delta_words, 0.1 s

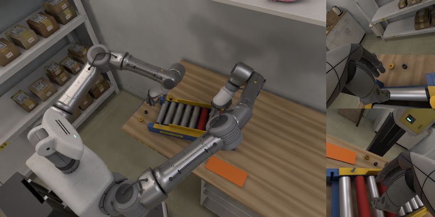R 169 946 629, 0 100 0, -83 0 -56, 36, tips 14 24 134, 25 77 135, 7 76 135, -11 43 71. L -143 951 738, 0 100 0, 99 0 14, 39, tips 14 -23 135, 25 -78 136, 6 -78 135, -11 -44 72. Base. Camera 1103, -10 80 59, 99 12 0

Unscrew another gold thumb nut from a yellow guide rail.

R left 1 up 1 near 1 open 1t500499500i500500500m500499500r500500499 L left 1 up 1 near 1 tipaway 0 open 1t500500500m500500500r500500500 B507500500
